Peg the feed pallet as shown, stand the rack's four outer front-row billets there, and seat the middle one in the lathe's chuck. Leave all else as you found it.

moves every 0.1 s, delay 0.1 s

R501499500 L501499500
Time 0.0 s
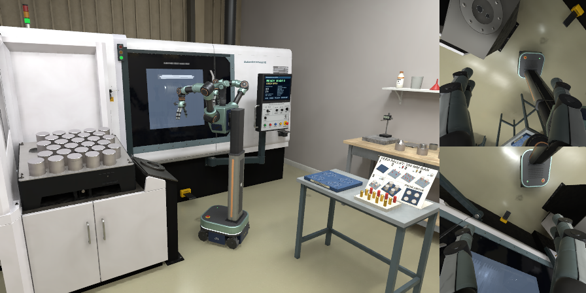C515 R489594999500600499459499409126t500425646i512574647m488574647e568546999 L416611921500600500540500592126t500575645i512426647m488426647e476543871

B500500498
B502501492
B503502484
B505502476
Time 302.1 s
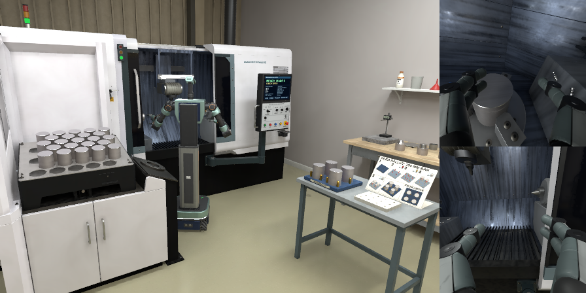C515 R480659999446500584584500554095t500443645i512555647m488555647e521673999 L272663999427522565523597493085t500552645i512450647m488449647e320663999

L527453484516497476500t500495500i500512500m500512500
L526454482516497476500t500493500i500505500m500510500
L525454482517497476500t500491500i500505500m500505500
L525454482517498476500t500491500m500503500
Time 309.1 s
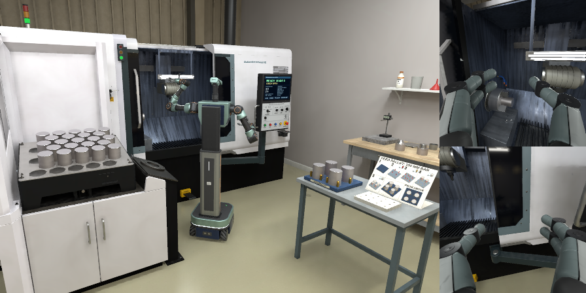C515 R572659999464499593593500536095t500443645i512555647m488555647e587673989 L361531999423489563562506578055t500536645i512465646m488465646e366606999

L443478470499489491500
L441483468497489489500
L441487467495490488500
L440492467495492487500
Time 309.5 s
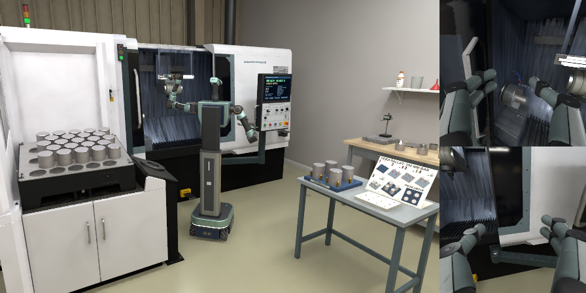C515 R572659999464499593593500536095t500443645i512555647m488555647e587673989 L337523999414503551551500586055t500536645i512465646m488465646e368599999

L440498466494494487500
L441503464494496487500
L442507463493497487500
L443511465493498487500
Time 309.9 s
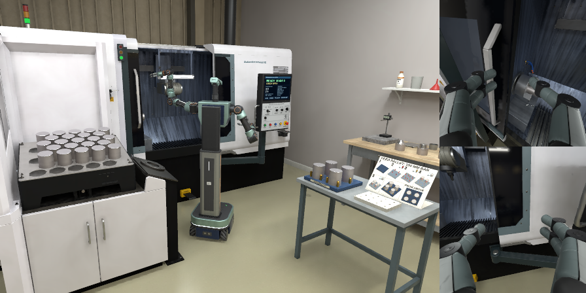C515 R572659999464499593593500536095t500443645i512555647m488555647e587673989 L312524999413524544545499589055t500536645i512465646m488465646e370589999

L447514470494499488500
L454515482495500491500
L460515493497500494500
L472512501
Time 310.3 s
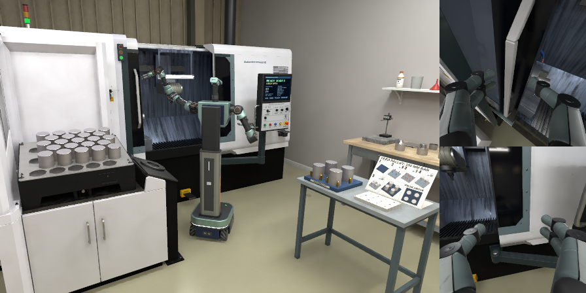C515 R572659999464499593593500536095t500443645i512555647m488555647e587673989 L291531999419541541545499589055t500536645i512465646m488465646e371577999

L480510504
L491505502
L498500500
L502497498500500500500
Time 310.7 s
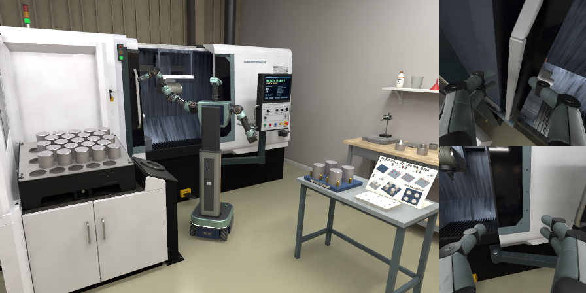C515 R571659999464500593593500536095t500443645i512555647m488555647e587673989 L284535999419542541544499590055t500536645i512465646m488465646e369578999

hold
hold
hold
L500500498
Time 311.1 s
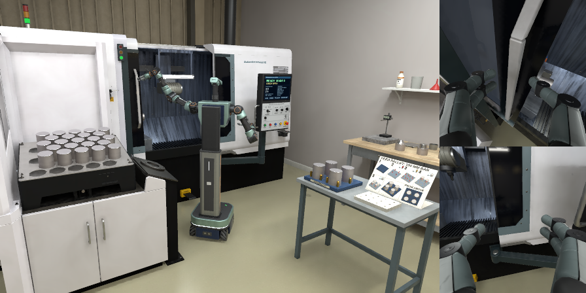C515 R572659999464500593593500536095t500443645i512555647m488555647e587673989 L284534999419542541544499590055t500536645i512465646m488465646e369578999

L497501500
L491504504
L485507508
L481509510
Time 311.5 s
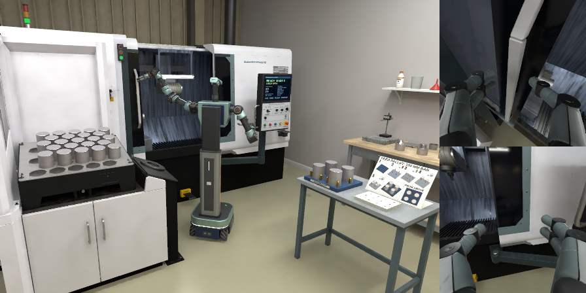C515 R572659999464500593593500536095t500443645i512555647m488555647e587673989 L281536999419542540544499590055t500536645i512465646m488465646e369578999

L479510511
L479510511500500500500
L481509509
L484507507
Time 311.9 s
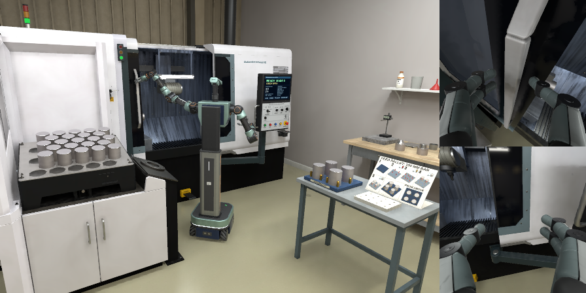C515 R571659999464500593593500536095t500443645i512555647m488555647e587673989 L272541999419543540544499590055t500536645i512465646m488465646e368579999

L487505504
L489504504
L493502502
L497501501
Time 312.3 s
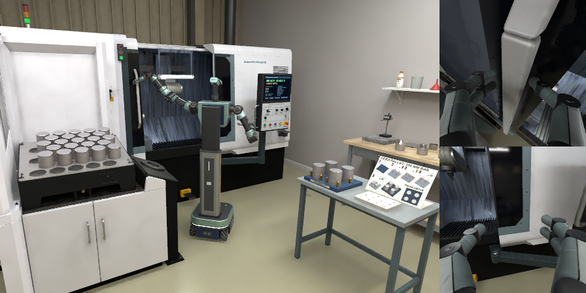C515 R572659999464499593593500536095t500443645i512555647m488555647e587673989 L267543999419543540544499590055t500536645i512465646m488465646e367577999

hold
L501499498
hold
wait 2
L501498497
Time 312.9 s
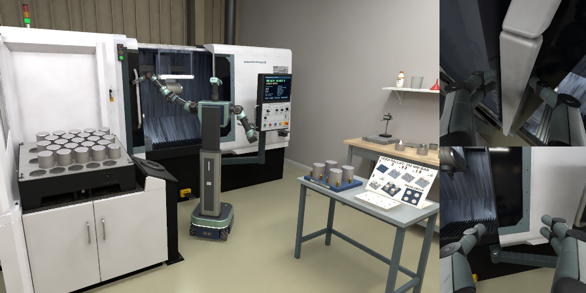C515 R572659999464500593593500536095t500443645i512555647m488555647e587673989 L266544999419542540544499590055t500536645i512465646m488465646e367577999

L501498496
hold
hold
hold
L504499504t500496500i500504500m500504500
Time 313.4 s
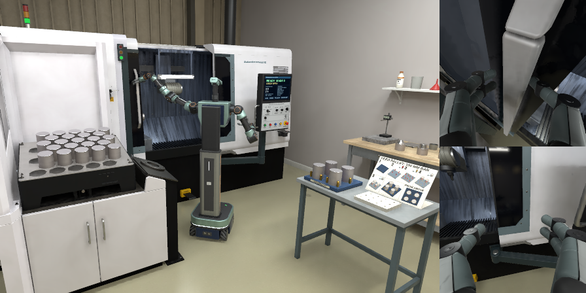C515 R572659999464500593593500536095t500443645i512555647m488555647e587673989 L266544999419542540544499590055t500536645i512465646m488465646e367577999

L507500509t500493500i500507500m500506500
L510500510499500499500t500491499m500507500
L511499507t500498500i500502500m500502500
L513498506t500496500i500504500m500504500
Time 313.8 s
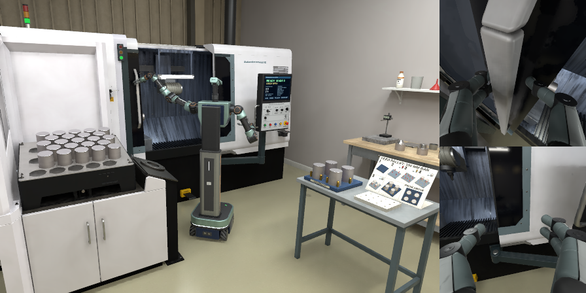C515 R571659999464500593593500536095t500443645i512555647m488555647e587673989 L269544999419543540544500590042t500529645i512470646m488470646e367579999

L514498505i500503500
L518498507500500499500t500483495i500513497m500517496
L523497511t500472489i500523493m500529492
L531495517t500471486i500528491m500535489
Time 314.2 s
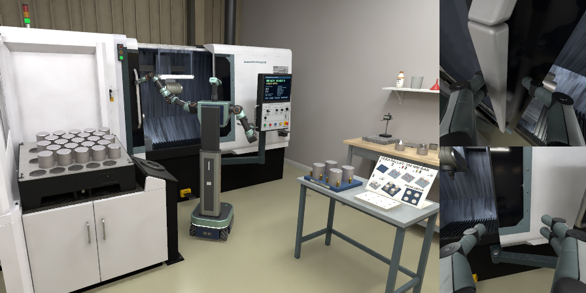C515 R570658999463500593593500536095t500443645i512555647m488555647e587673989 L271545999419544539544500590035t500520643i512471646m488464648e367582999

L541494523t500486493i500524492m500531490
L551494529t500522509i500502500m500509498
L558494534t500528512m500510498
L563494536t500525510m500514498
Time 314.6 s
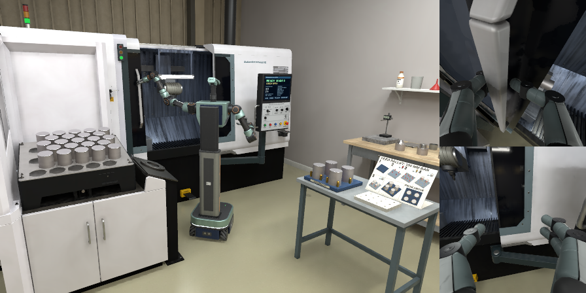C515 R568657999464499593593499536095t500443645i512555647m488555647e588672989 L277545999419544540544500590030t500511640i512467647m488461649e367586999

L562494536501499500500t500509503i500514499m500523496
L563494537502499501500i500520498m500529495
L564495539502499503500i500522497m500533493
L564497540501499503500i500524496m500535492
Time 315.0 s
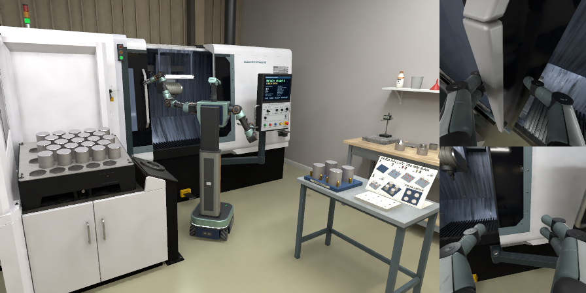C515 R570658999464499593593499536095t500443645i512555647m488555647e588672989 L292545999420543541545499589051t500527646i512461648m488456649e367593999

L563498542501500504500i500523495m500536490
L564500542501501504500i500523495m500536489
L564501542502502505500i500522494m500536488
L562503542502503505500i500521494m500536487
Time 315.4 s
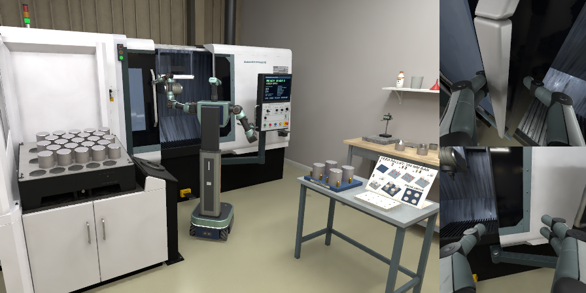C515 R571658999464499593593500536095t500443645i512555647m488555647e588672989 L315545999417537542545499589041t500527646i512471647m488466648e371599999

L562504542502503505500i500519494m500535487
L561505542502504505500m500534488
L561506542502504505500m500533488
L560508542502505504500i500513496
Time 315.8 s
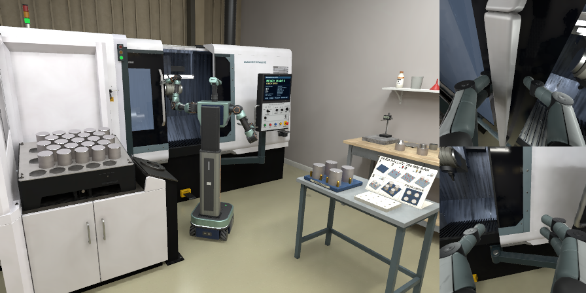C515 R571658999464499593593500536095t500443645i512555647m488555647e587672989 L334545999416529546548500588033t500527646i512479646m488474646e380605999

L560509542503505504500i500510497
L561508539503506504500i500508498
L562506536503506504500i500504499
L561505535503506504500i500502499m500523490
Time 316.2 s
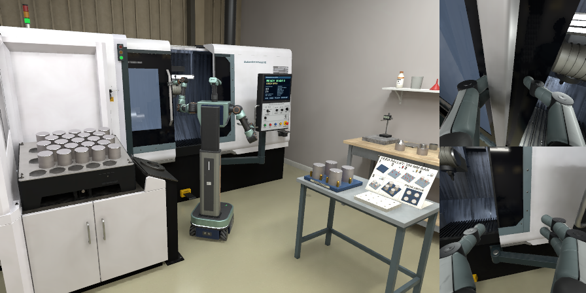C515 R570658999464499593593500536095t500443645i512555647m488555647e587673989 L351548999418523552553500585028t500527646i512484644m488481645e394611999

L561506536503506504500i500499500m500520492
L561507536503507504500i500498501m500519493
L562507536503508503500i500497501m500517494
L562508536502508502500i500498501m500517495
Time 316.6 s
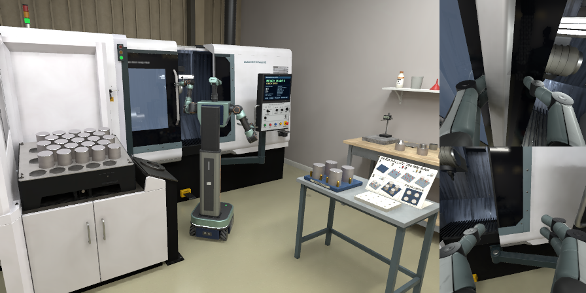C515 R571658999464499593593500536095t500443645i512555647m488555647e587673989 L372549999422515561562500579028t500527646i512481645m488482644e411616999

L564509537502508502500i500498501m500515495
L564510538502508502500i500499500m500516495
L565512539502509501500i500500499m500517495
L566513540502510501500i500502499m500518495
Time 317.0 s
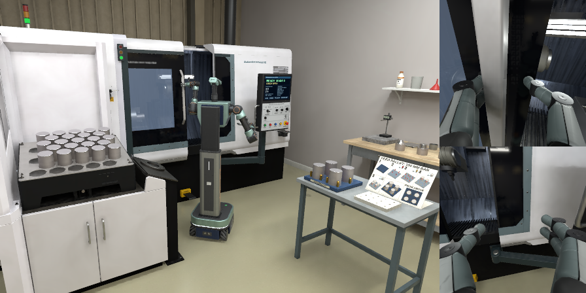C515 R570658999464499593593499536095t500443645i512555647m488555647e587673989 L392551999430511570571500571035t500527646i512474647m488476646e427620999

L566514540502511500500
L568515540501511500500
L569516540501512500500i500507500m500522495
L570517540501512500500i500509500
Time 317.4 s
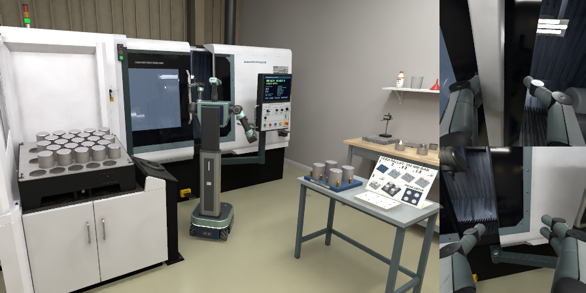C515 R570658999464499593593499536095t500443645i512555647m488555647e587673989 L412553999440508580580500560039t500527646i512469647m488471646e441622999

L570518540502513500500i500511499m500524495
L570517540501513500500i500512498m500525494
L569518540501514499500i500513498m500526494
L566517539501513499500i500514498
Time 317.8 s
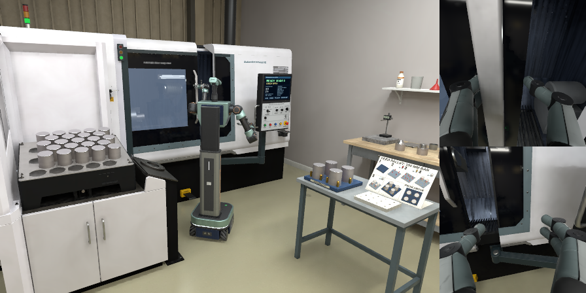C515 R570658999464499593593499536095t500443645i512555647m488555647e587673989 L433557999454506589589501546039t500527646i512470647m488472646e452623999

L563518537501513499500i500513498m500524494
L559516532502512500500i500511498
L554514527502511500500
L549512521502510499500m500513496
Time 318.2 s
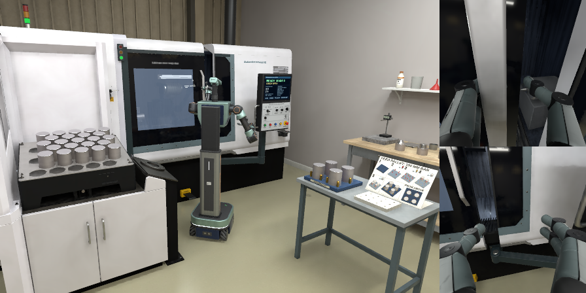C515 R571659999464500593593500536095t500443645i512555647m488555647e587673989 L454562999471504596596500529028t500527646i512480646m488484644e458621999

L545510517501509499500i500502499m500508498
L540509513502508499500i500500499m500504500
L537507511502508500500i500498500m500501500
L534508510501507500500i500497501m500499501
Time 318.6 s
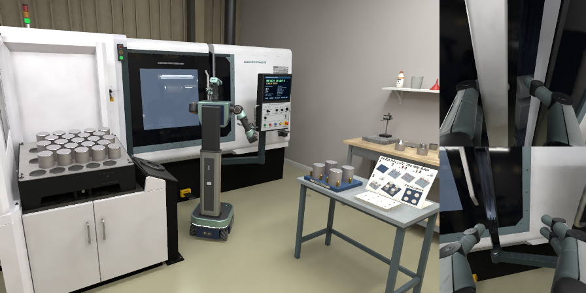C515 R571659999464500593593500536095t500443645i512555647m488555647e587673988 L468566999483503599599500517025t500527646i512482645m488487644e461619999

L532507509501506499500i500496502m500499501
L530507509501506499500i500497501m500498501
L529507509501505499500i500498501m500500501
L529508509501504500500m500501500
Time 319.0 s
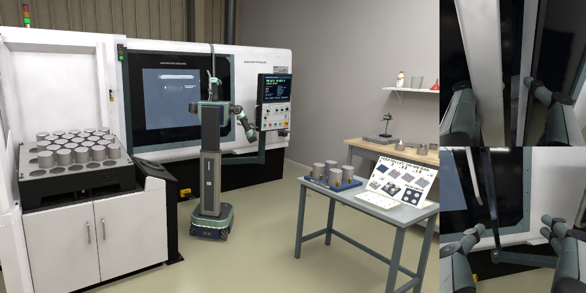C515 R571658999464499593593500536095t500443645i512555647m488555647e587673989 L476568999492502600600500508034t500527646i512474647m488478646e462617999

L529510510501504499500m500503500
L530512511500504499500i500505500
L530513512500503499500i500507500
L530514513500503499500i500509499m500508500
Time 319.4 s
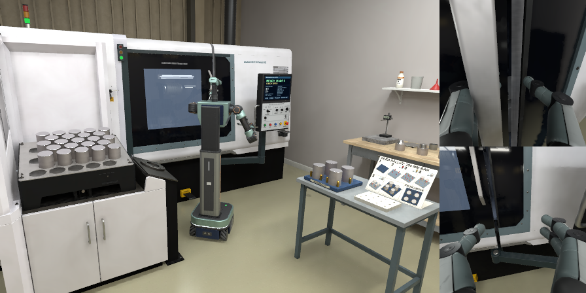C515 R570658999464499593593499536095t500443645i512555647m488555647e587673989 L481568999498501600600500502039t500527646i512469647m488472647e463615999

L530513512501503499500i500510499
L525512510i500511499m500509500
Li500511499m500510499
Li500510499m500510499
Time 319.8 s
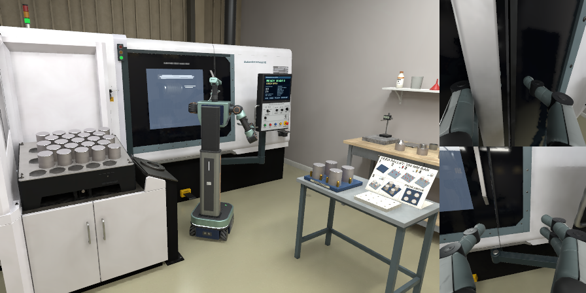C515 R571658999464499593593500536095t500443645i512555647m488555647e587673989 L487570999501500600600501499037t500527646i512472647m488473647e464612999

Li500510499
L513507502t500504499i500505499m500505499
L509508498500499499500t500513500i500494500m500494500
L504508494499498498500t500515500i500488500m500488500
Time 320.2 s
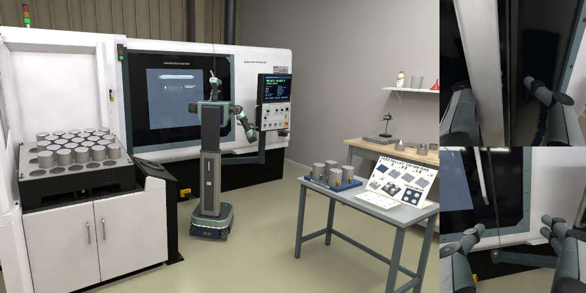C515 R571658999464499593593500536095t500443645i512555647m488555647e587673989 L487570999501500600600500499038t500529646i512474646m488474647e464612999

L499506489500497498500t500511500i500487500m500486500
L493500484501497499500i500489500m500488500
L489497478501497499500i500492500m500491500
L488495475i500496500m500497500
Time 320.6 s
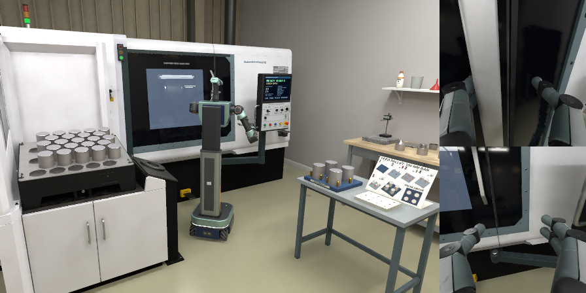C515 R573659999464499593593500536095t500443645i512555647m488555647e587673988 L487573999499501600600499501065t500542646i512459647m488459647e464619999

L493498472i500501500
L498500469i500502500m500502500
L500502463500500500500
L498504456501502499500
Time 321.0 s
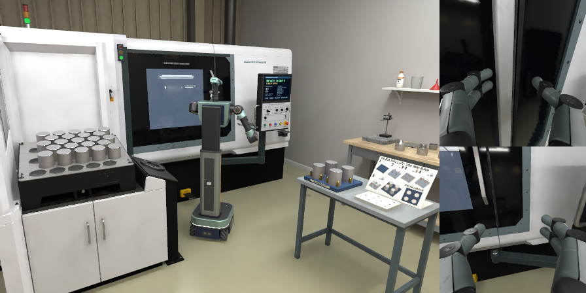C515 R572659999464499593593500536095t500443645i512555647m488555647e587672988 L484573999498501600600498502067t500542646i512458647m488458647e467627999

L491511451503507498500
L483519448506511496500
L478524452507514496500
L478528455507516497500
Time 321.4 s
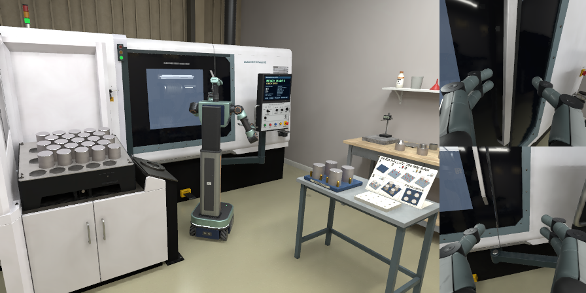C515 R572659999464499593593500536095t500443645i512555647m488555647e587672988 L481578999508495600599495491066t500542646i512459647m488459647e468644999

L480530460507517499500
L482534461506518500500
L484535466505519501500
L485537470504520503500
